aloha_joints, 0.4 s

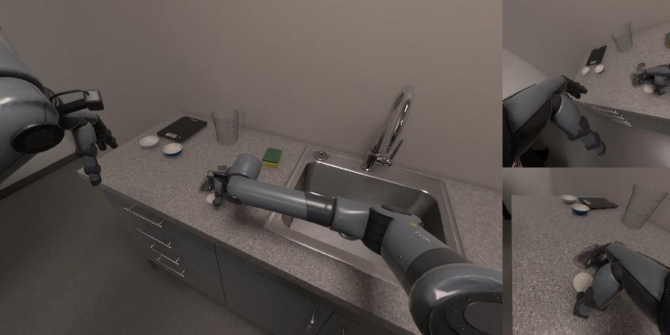R joints 42 41 -53 95 40 -53 71, 653 -59 13, -5 43 -90, 100 -5 -8, 34, tips 17 12 112, 27 81 113, 6 44 75, -13 40 67. L joints 55 56 -27 125 57 -105 60, 550 154 300, 0 0 -100, -100 0 0, 96, tips 17 13 122, 29 -106 123, 6 -107 125, -18 -107 121. Torso joints 705. Camera 131 -26 561, 73 -24 -64, -31 -95 0
[0.969, 0.974, -0.476, 2.187, 0.995, -1.831, 1.048, 1.00, 0.017, 0.013, 0.122, 0.029, -0.106, 0.123, 0.006, -0.107, 0.125, -0.018, -0.107, 0.121, 0.732, 0.720, -0.917, 1.654, 0.695, -0.922, 1.231, 0.35, 0.017, 0.012, 0.112, 0.027, 0.081, 0.113, 0.006, 0.044, 0.075, -0.013, 0.040, 0.067, 0.705]

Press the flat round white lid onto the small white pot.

[0.968, 0.975, -0.476, 2.187, 0.996, -1.831, 1.047, 1.00, 0.017, 0.013, 0.122, 0.029, -0.106, 0.123, 0.006, -0.107, 0.125, -0.018, -0.107, 0.121, 0.719, 0.707, -0.923, 1.634, 0.681, -0.897, 1.229, 0.36, 0.018, 0.011, 0.111, 0.027, 0.081, 0.113, 0.006, 0.044, 0.075, -0.013, 0.040, 0.067, 0.705]
